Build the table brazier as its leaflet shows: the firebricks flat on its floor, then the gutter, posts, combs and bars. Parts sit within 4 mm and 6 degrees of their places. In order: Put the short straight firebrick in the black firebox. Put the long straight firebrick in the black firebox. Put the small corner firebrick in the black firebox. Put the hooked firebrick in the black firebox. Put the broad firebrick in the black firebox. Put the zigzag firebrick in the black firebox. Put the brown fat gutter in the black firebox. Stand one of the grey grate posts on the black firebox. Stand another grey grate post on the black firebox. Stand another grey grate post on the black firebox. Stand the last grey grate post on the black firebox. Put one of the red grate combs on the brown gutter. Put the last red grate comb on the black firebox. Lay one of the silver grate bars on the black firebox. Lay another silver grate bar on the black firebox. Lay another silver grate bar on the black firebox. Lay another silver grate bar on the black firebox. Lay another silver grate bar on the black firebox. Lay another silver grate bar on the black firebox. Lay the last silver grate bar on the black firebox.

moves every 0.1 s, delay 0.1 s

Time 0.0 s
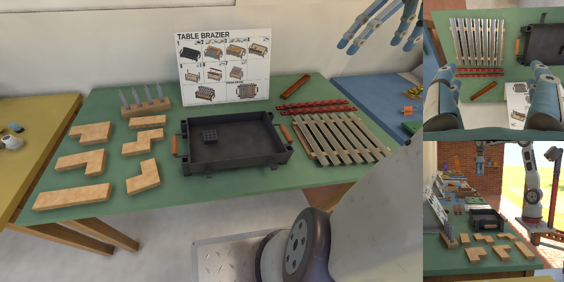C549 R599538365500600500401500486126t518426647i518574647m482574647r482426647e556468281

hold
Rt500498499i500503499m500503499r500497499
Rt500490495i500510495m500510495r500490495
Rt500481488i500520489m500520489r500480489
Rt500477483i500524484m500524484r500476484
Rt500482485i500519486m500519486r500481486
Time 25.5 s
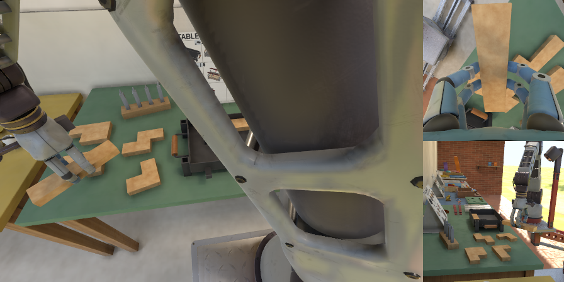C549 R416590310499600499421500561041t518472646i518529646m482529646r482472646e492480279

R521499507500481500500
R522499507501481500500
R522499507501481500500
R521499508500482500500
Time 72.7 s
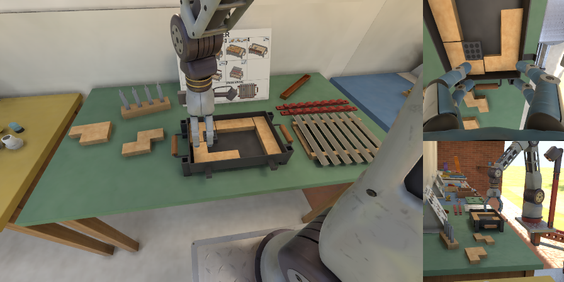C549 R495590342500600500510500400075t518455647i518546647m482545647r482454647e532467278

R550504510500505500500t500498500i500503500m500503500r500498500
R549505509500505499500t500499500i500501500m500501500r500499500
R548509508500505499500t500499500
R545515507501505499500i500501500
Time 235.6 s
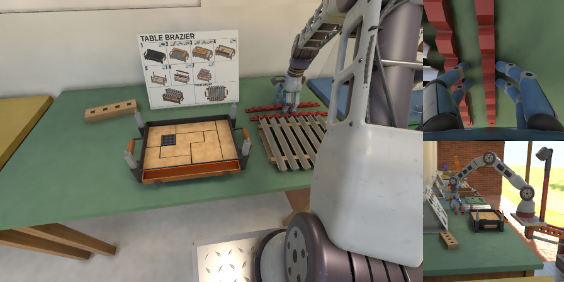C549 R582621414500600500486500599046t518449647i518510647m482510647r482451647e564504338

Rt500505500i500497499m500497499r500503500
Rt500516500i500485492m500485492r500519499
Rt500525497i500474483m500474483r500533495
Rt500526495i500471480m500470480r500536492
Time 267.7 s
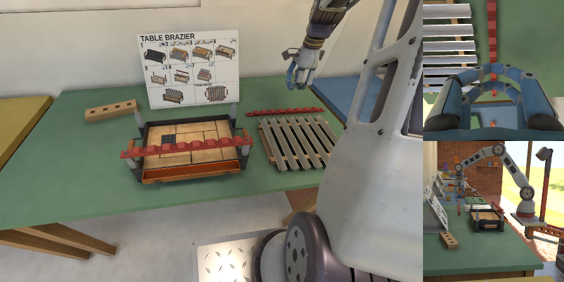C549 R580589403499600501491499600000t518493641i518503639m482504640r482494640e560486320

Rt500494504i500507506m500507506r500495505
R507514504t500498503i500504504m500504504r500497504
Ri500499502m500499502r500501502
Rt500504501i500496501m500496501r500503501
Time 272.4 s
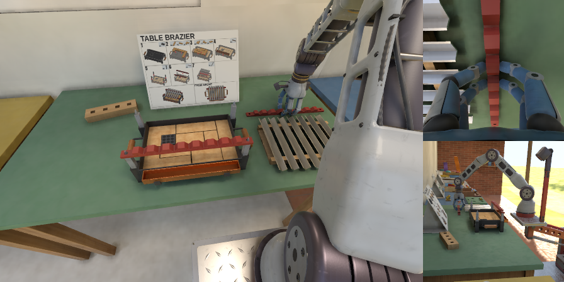C549 R583621403499600500491500600017t518482645i518516645m482516644r482483645e564498333

Rt500506498i500490497m500491498r500511497
Rt500514495i500479492m500480492r500521492
Rt500515494i500477490m500478490r500523490
hold
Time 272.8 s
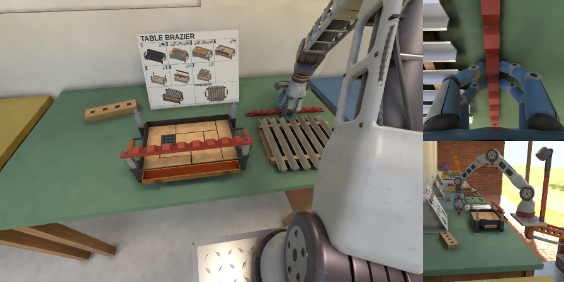C549 R583621403499600500491500600016t518483645i518515645m482516645r482483645e564498333

Ri500479490m500480491r500522490
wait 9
R500498500
R500496501
R500493501
R501491501
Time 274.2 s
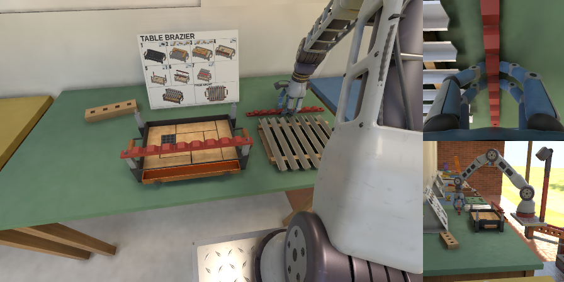C549 R583620404499600500491500600016t518483645i518515645m482516645r482483645e564498333

R500489500
R499487500
R499484500
R500483500
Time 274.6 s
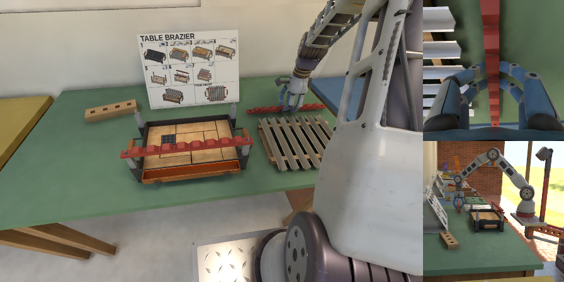C549 R583615404499600500491500600016t518483645i518515645m482516645r482483645e564496331

R500480499
R499479499
R499479500
R499479500
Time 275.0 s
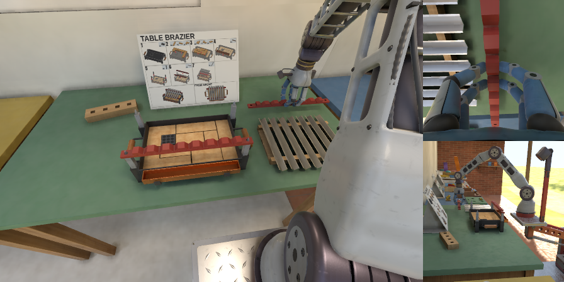C549 R582607403499600500491500600016t518483645i518515645m482516645r482483645e563493328

R500478500
R499477500
R497475500
R494473498
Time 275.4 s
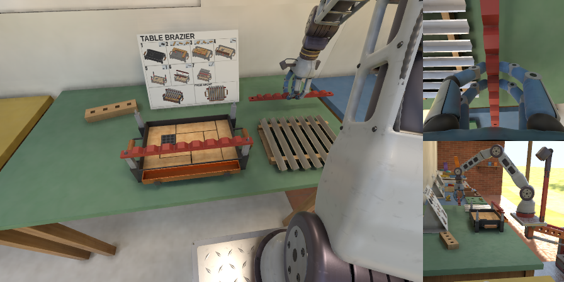C549 R582598403499600500491500600016t518483645i518515645m482516645r482483645e562490324

R490473496
R488474494
R485476492
R484478491
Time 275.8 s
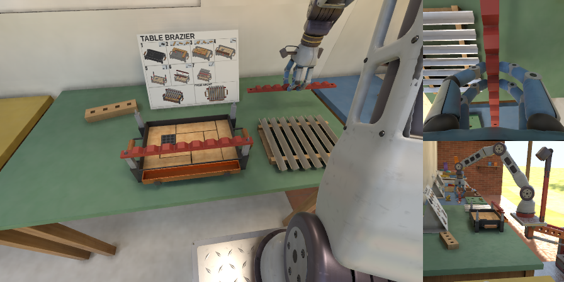C549 R578587402499600500491500600016t518483645i518515645m482516645r482483645e559485319

R481482490
R478485490
R476487489
R475489489
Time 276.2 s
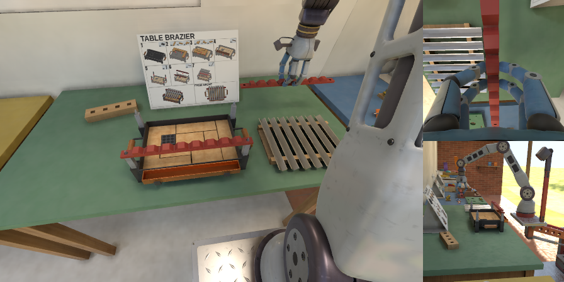C549 R569580397499600500491500600016t518483645i518515645m482516645r482483645e555480313

R474492489
R473493490
R472496491
R471497492500499500500
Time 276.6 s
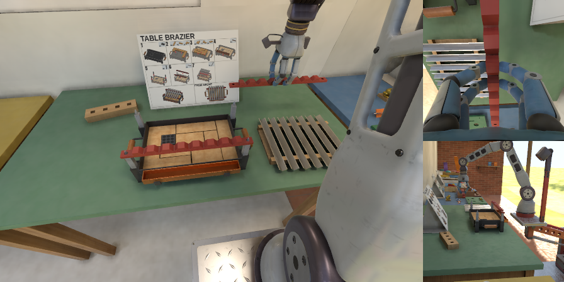C549 R558577393499600500491500600016t518483645i518515645m482516645r482483645e550477307

R472498492
R473498492
R473499493
R473499493
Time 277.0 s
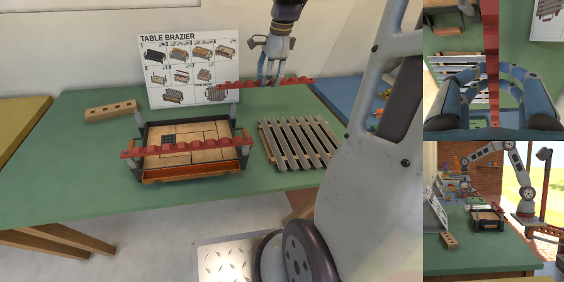C549 R546577389500600500490500599016t518483645i518515645m482516645r482483645e546475304

R474499492500499501500
R475500492
R474499492
R473498491
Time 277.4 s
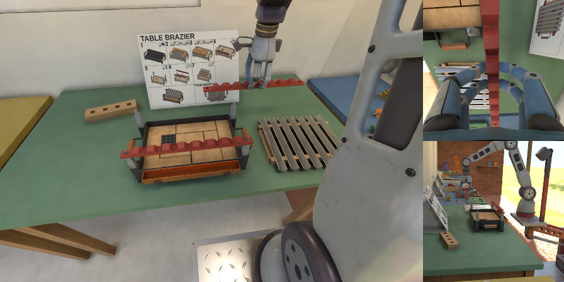C549 R535577386499600500489500599016t518483645i518515645m482516645r482483645e542474301

R473497491
R473498492500499500500
R472499492
R471500492
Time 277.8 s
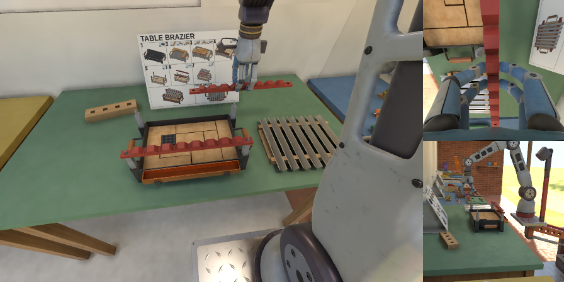C549 R524577383499600500488500599016t518483645i518515645m482516645r482483645e538473299

R471500490
R472500489
R473499489
R473499490
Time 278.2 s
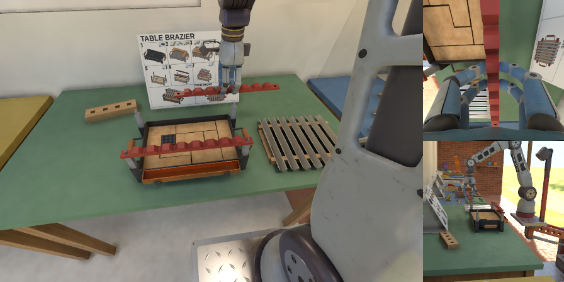C549 R512577378499600500488500599016t518483645i518515645m482516645r482483645e534472297

R473498490499499500500
R473498491
R473499491
R473500491
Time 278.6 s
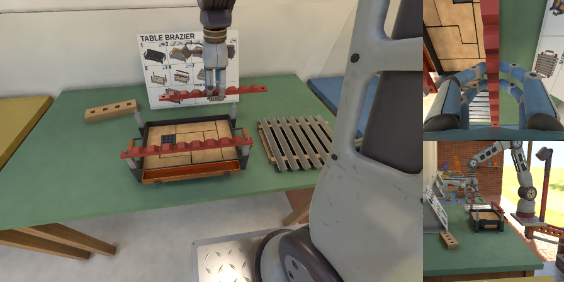C549 R500577374500600499487501599016t518483645i518515645m482516645r482483645e530472296

R472501491
R472502491500499501500
R474503492
R476503494
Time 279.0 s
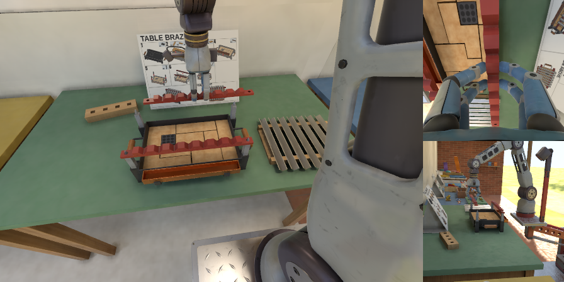C549 R488578371499600499486501599016t518483645i518515645m482516645r482483645e526473295

R479503495
R482503496
R487503497
R490503497
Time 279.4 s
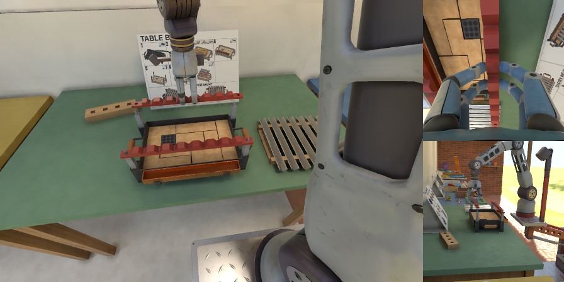C549 R480580369499600499486501599016t518483645i518515645m482516645r482483645e523474296

R493502498
R496501499
hold
hold
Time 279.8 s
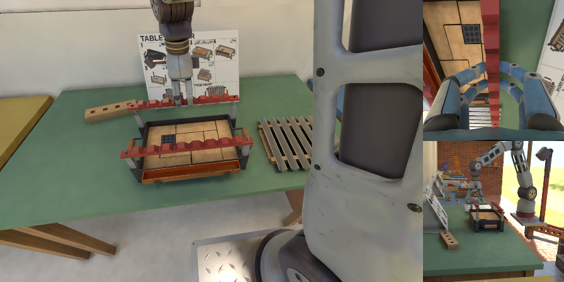C549 R477581368499600499486501599016t518483645i518515645m482516645r482483645e521474296

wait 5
R500500500
R501502499
R502504499501501499500
R502504499
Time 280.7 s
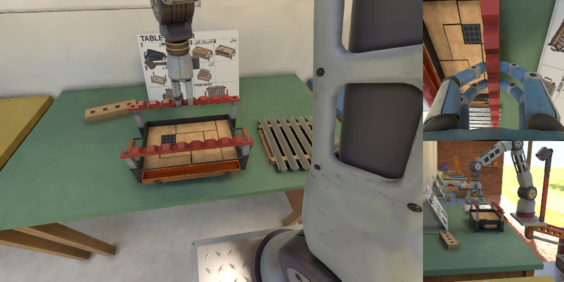C549 R478582368499600499487500599016t518483645i518515645m482516645r482483645e521474296

R501505499500500500500
R500505500
R500505500m500481492r500523489
R500505500
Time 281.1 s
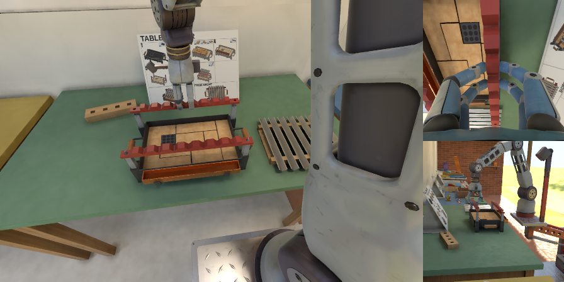C549 R478584368499600500487500599016t518483645i518515645m482516645r482483645e521475297

R500505500
R500505500
R500505500
R500506500
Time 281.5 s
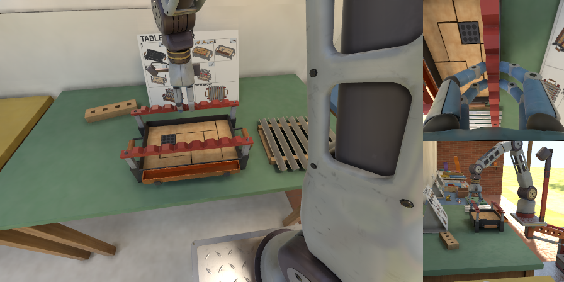C549 R478586368499600500487500599016t518483645i518515645m482516645r482483645e520475298

hold
hold
R500500500
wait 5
R500501499t500507498i500489496m500490497r500512496
Rt500501500i500499500m500499500r500501500
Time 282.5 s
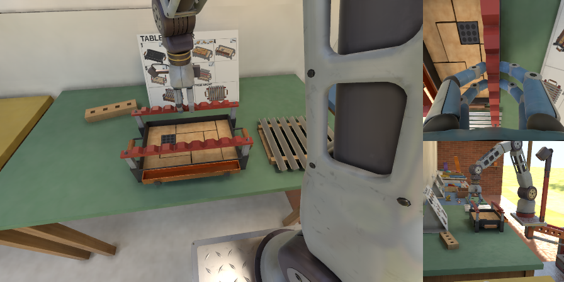C549 R478587368499600500487500599016t518483645i518515645m482516645r482484645e520475298

Rt500499500i500501500m500501500r500499500
hold
Rt500499500r500499500
Rt500499500i500500499m500501500r500499500
Rt500498500i500501500r500499500
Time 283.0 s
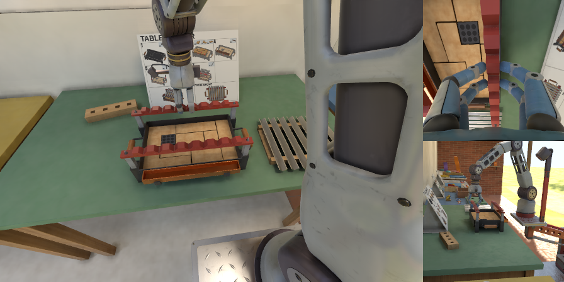C549 R478587368499600500487500599020t518481646i518518645m482518645r482481646e520475298

Ri500501500
Rt500498500i500503500m500502500r500498500
Rt500494500i500508500m500507500r500493500
Rt500493501i500509501m500508501r500492501
Rm500507501r500493501
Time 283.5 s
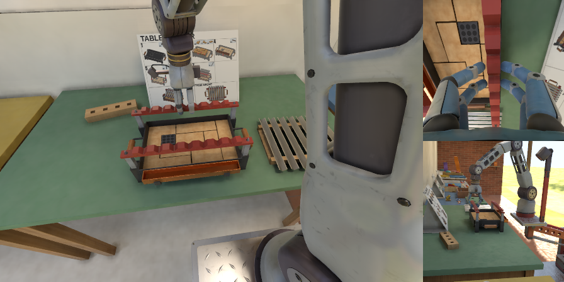C549 R478588367499600500487500599028t518477646i518521645m482521646r482479646e520475298

Rt500497501i500504501
hold
Rt500499500m500502500
Rr500499500
Rm500501500
hold
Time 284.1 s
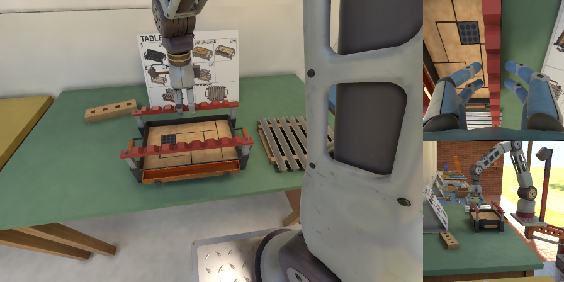C549 R478587367499600500487500599041t518471647i518528646m482529647r482471647e520475298

hold
R500495501
R501490501
R506482500500502500500
R514476499500503501500
R527474499499506503500
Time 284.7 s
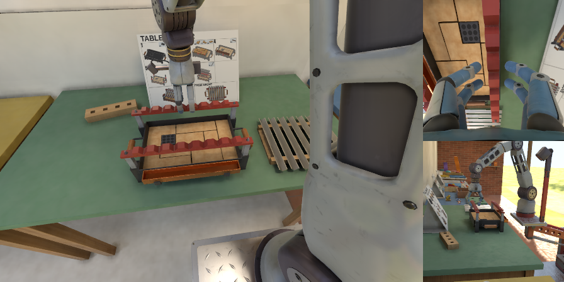C549 R479583368499600500488500599041t518471647i518528646m482529647r482471647e521474297

R540477499499510504500t500501500i500499500m500498500r500501500
R548485499499513505500t500503499i500496499m500495499r500505499
R552493498498515505500t500501500i500499500m500499500r500501500
R552499498497517506500t500502500i500498500m500498500r500502500
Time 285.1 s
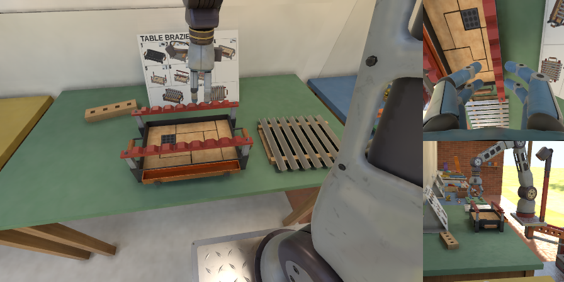C549 R494574367493600500501501600039t518472646i518527646m482527646r482473646e531470289

R550501498497517506500t500506499i500491498m500491498r500508498
R548502499497517506500t500502500i500498500m500498500r500502500
R548503499497517506500t500503499i500496499m500496499r500504499
R548503498496517506500t500508498i500490497m500490497r500511497
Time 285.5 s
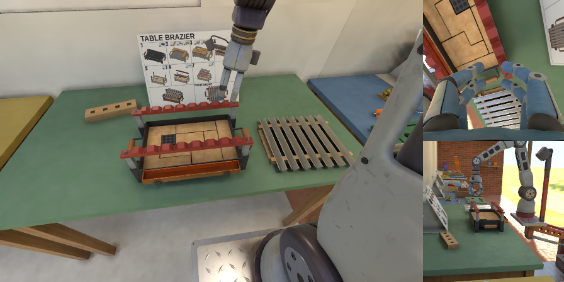C549 R515574366484599498525506597029t518477646i518521645m482521645r482478645e539468285

R548503498496517506500t500501501i500500501m500500501r500501501
R548501498495516506500t500500501i500499501m500498501r500501501
R549500497495516506500t500504499i500494499m500493499r500506499
R550501497494516505500t500500501i500501501m500501501r500499501
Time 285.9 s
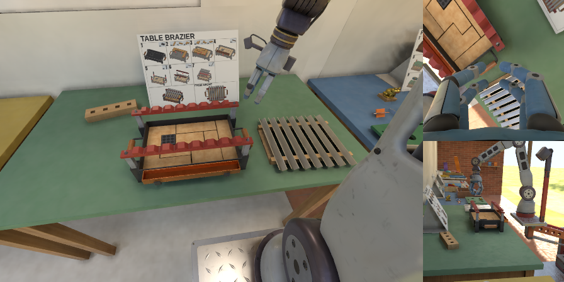C549 R535575366473596497547515587023t518479646i518519645m482519646r482481646e546468285

R550503497494516505500t500503499i500497499m500497499r500504499
R550507498494516506500t500498501i500503502m500504502r500496502
R551510499493515506500t500501500i500499500m500498500r500501500
R548514500493514505500t500505499i500493498m500493498r500507498
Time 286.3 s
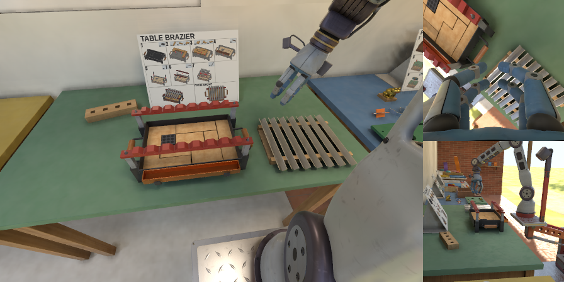C549 R556576364464593497564527572018t518482646i518516645m482516645r482484645e554469289

R545517501493514505500t500501501i500500501m500500501r500500501
R544518500493513505500t500501500i500499500m500499500r500501500
R546519499493513505500t500504499i500495499m500494499r500506499
R548519498493513504500t500499500i500501500m500501500r500499500
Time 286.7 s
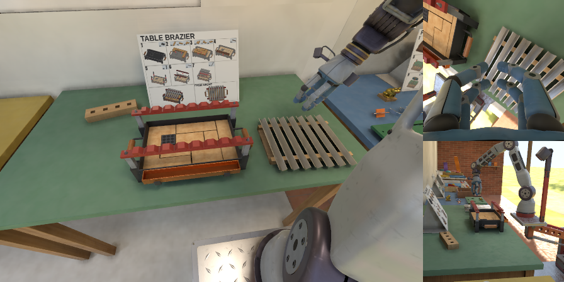C549 R576583364455589496574540554015t518484646i518515646m482514646r482486646e566475298

R549520498493512504500t500502499i500497499m500497499r500503499
R548521498492512505500t500499502i500503502m500504502r500496502
R547521497492512505500t500501500i500499500m500499500r500501500
R547521498492512505500t500506498i500491497m500490497r500510497
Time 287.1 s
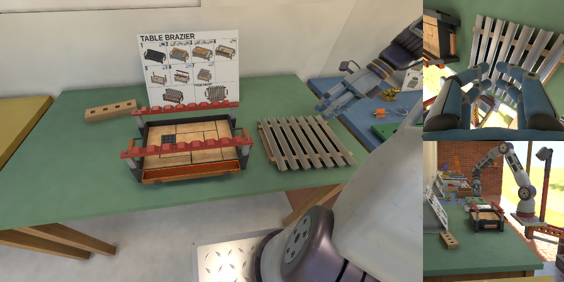C549 R596591364448585495579550535011t518486646i518512645m482512645r482488645e581483305

R548521498492512505500t500502500i500499500m500500501r500500501
R546525499492511504500t500501500i500499500m500499500r500501500
R540528498493510504500t500497502i500504503m500505502r500495502
R523530498495506503500t500499501i500503502
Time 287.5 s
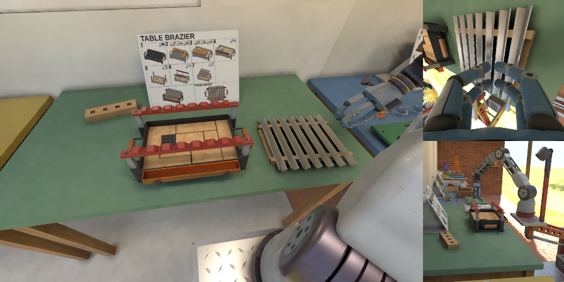C549 R616600363441580495579559515005t518488646i518510645m482509646r482490646e598496311

R507529498497503501500i500502501
R498522499
R498514499
R498507500
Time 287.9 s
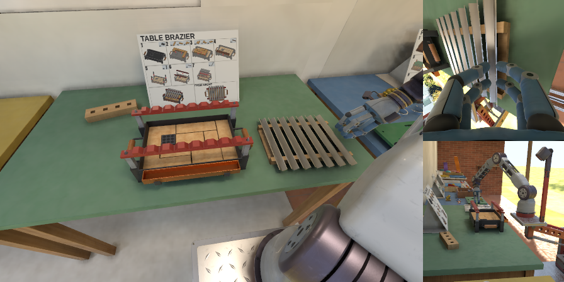C549 R621611362438578494578562506009t518487647i518512647m482512647r482488647e605505314

R499502500
hold
hold
hold
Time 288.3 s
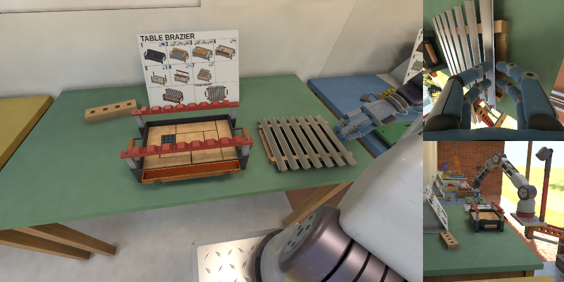C549 R621613362439579494578562507009t518487647i518512647m482512647r482487647e605505315

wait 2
R500501500
R499503500
R498505500
R497506500501500500500
R497505499
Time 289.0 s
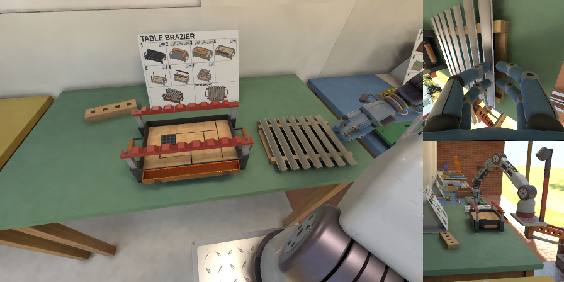C549 R621614362439579494578562507009t518487647i518512647m482512647r482487647e605505315

R497504499
R497504500
R496505500
R496505499
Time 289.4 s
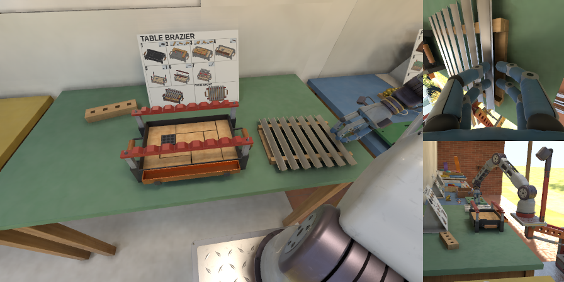C549 R619616362439579495578562507009t518487647i518512647m482512647r482487647e605506315

R496504499
R500500500
Ri500502501
R501499500m500503501
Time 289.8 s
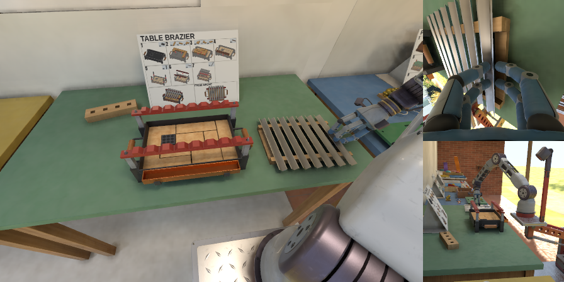C549 R618617362439579495579562507008t518487647i518511646m482511646r482487647e605506316

Rm500502500
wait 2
R499500500500500499500t500502500i500498500m500499500r500502500
R498500500500500498500t500503499i500496499m500497499r500504499
R498500500500500498500t500507497i500490496m500491497r500510496
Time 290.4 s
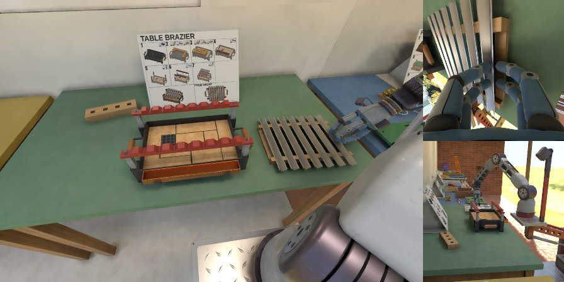C549 R618617362439579495579561507008t518488647i518512647m482512646r482488647e605505315

R498501500501500497500t500511495i500484492m500484493r500516492
R498501500t500510496i500485493m500485493r500515493
R498500500500500498500t500506498i500489496m500491496r500511496
Rt500505498r500509496
